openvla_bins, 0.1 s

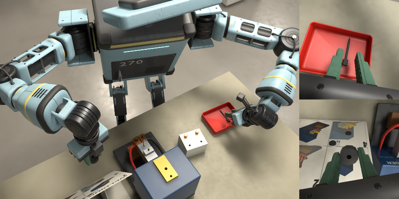R -175 177 923, -2 62 79, 67 -57 47, 33. L 345 59 1268, -31 -2 95, 89 -35 29, 24. Base. Camera 1091, 2 -62 -79

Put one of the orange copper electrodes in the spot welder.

128 128 128 128 128 128 55 127 123 120 128 128 128 55 128 128 128
